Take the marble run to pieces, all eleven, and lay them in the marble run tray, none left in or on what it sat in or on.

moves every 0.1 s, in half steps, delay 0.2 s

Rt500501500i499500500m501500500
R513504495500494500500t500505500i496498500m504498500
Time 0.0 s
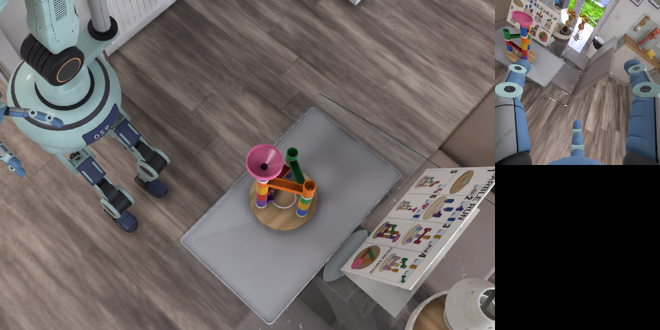C567 R386760368577541450444503417142t500418647i571541647m429541647e396709459

R534512485501486503500
R560522475502478505500t500504500i496498500m504498500
R580530471501470507500t500503500i497498500m503498500
R594530473500468509500t500503500i497498500m503498500
R599528478498470508500t500503500i497498500m503498500
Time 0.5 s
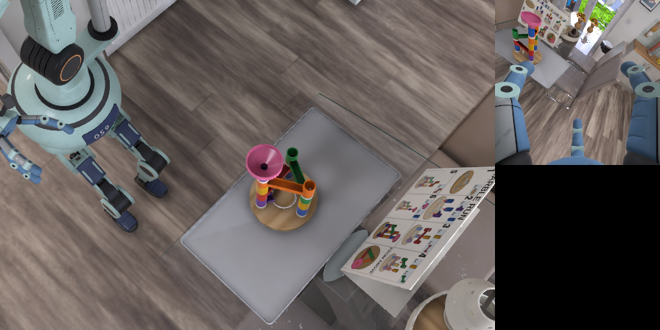C567 R399765364582544463458502409136t500424647i566538647m434538647e391707457

R601524488498474510500t500503500
R602522495494476513500t500506502i490494502m510494502
R605518503491478514500t500501500i500500499m500500499
R608516509491482514500t500508502i488493502m512493502
R606514514491484514500t500498499i502501499m498501499
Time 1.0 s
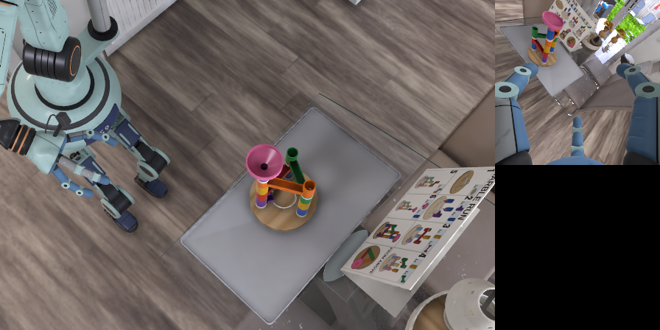C567 R426772362583552482481496402120t500430648i558534648m442534648e386707453

R606512519489482515500i504502499m496502499
R606514519490482513500
R604516518490484513500t500498499
R605516516489484510500
R607516517489484510500
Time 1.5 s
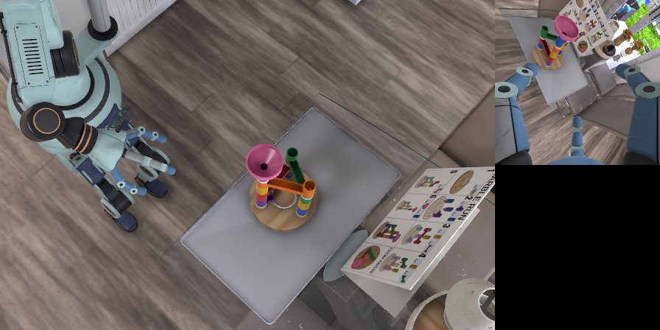C567 R455776367578562490498485401127t500428647i562535647m438535647e383706452

R608520520489484510500
R605522521489486508500
R606524519488486507500
R605524521486486507500
R605524521487486505500
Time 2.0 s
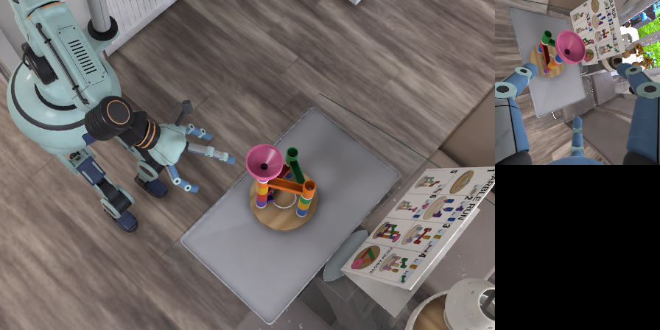C567 R483782373573568494514475404127t500428647i562536647m438536647e388708442

R603524522487486505500
R593524519487488505500
R570520515490492502500
R544512510494494499500
R518504504
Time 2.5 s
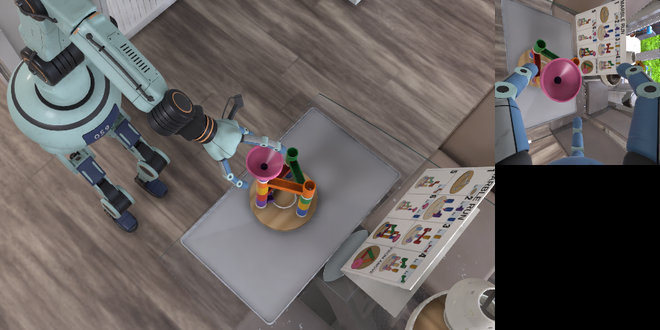C567 R508788379570571494526466410127t500428647i562536647m438536647e401712433

hold
hold
R502504501
R513522501
R522538501t500507500i495497500m505497500
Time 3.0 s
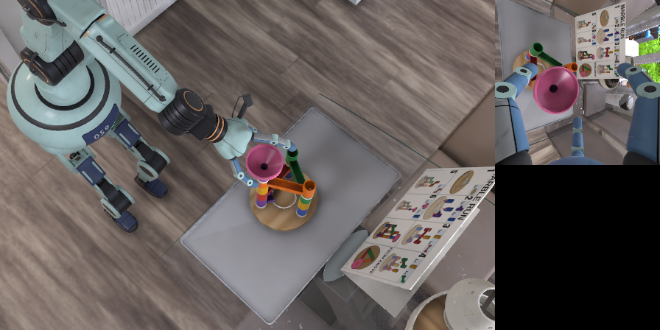C567 R511789379571570494527464411127t500428647i562536647m438536647e402713433

R516536499t500513500i490494500m510494500
R507524499i490494500m510494500
Rt500508500i490494500m510494500
R499502502t500504500i490494500m510494500
Rt500503500i490494500m510494500
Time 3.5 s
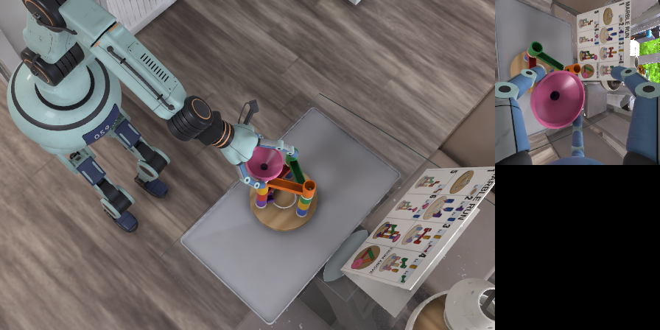C567 R514796379571570494527464411104t500440647i552530647m448530647e406715430

Rt500492500i490494500m499501500
Rt500498500i498499500m502498500
R500498500t500503501i498499500m504496500
R500492500t500510500i495498499m511493499
R500484500t500509500i494497499
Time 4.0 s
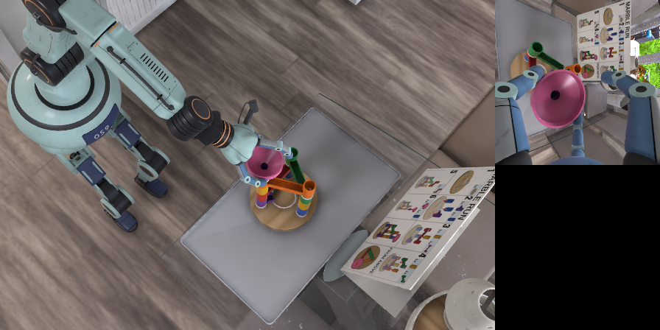C567 R514796380571570494527464411095t500437647i542524647m452528647e406715430

R500472500t500508499i494497499m510493499
R500466500t500507500i497498500m508491500
R500474500m507490500
hold
hold
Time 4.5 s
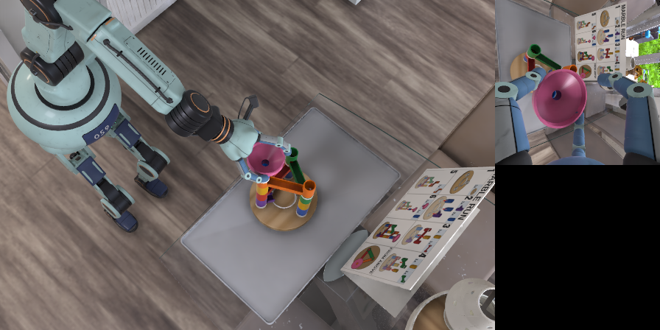C567 R514790379571570494527464411087t500440646i536521646m456529647e404714432

hold
R479496488
R456496477500498500500
R437514468500496500500
R434540467m506489499
R442566468499496502500
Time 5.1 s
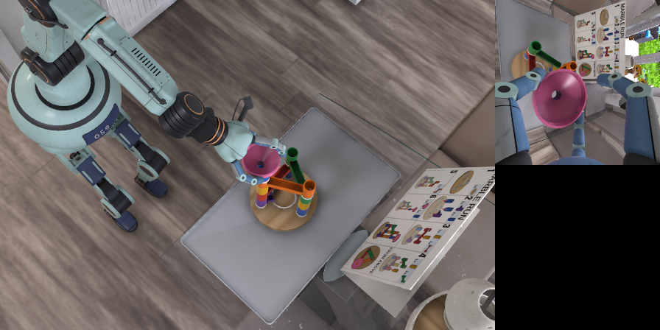C567 R508789376571570494528464411087t500440646i536521646m456529647e401713432

R452582475
R463590480500496500500
R470594484
R477596487499496502500
R480598491499496502500
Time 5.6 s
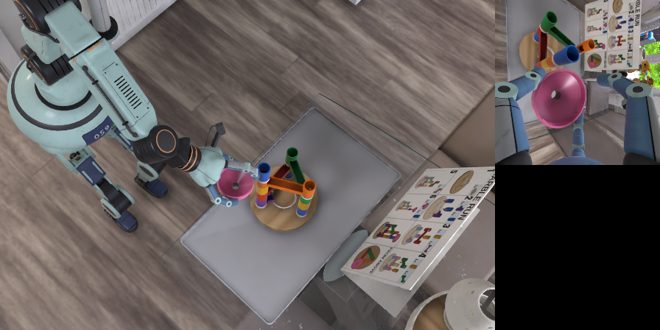C567 R494809369572570497531464412087t500440646i536521646m455528647e404716424

R485598495500496500500
R487598494
R489598495500496500500
R493598497
R495600497500498500500
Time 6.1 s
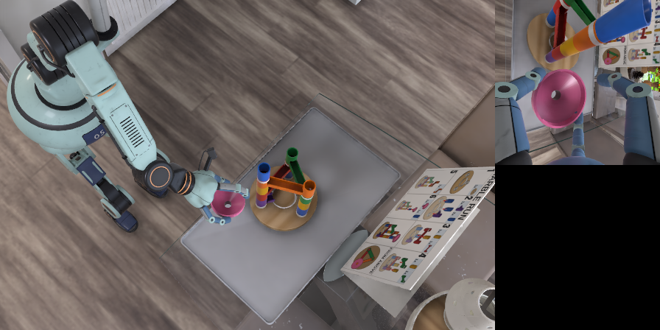C567 R490836367571570499534464413087t500440646i536521646m455528647e412727411

R496598498500498500500
R496580498
R498560499
R500536500
R500522500t500506500m505493500
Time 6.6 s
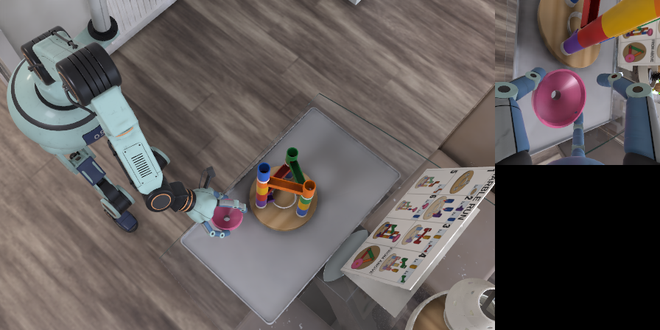C567 R489860366571570501536464414087t500440646i536521646m455528647e421741399

R500510500t500502500m501497500
R500506500t500499500i501501500m499500500
Rt500496500i503502500m497501500
Rt500494500i505503500m495502500
Rt500484500i523513501m484507500
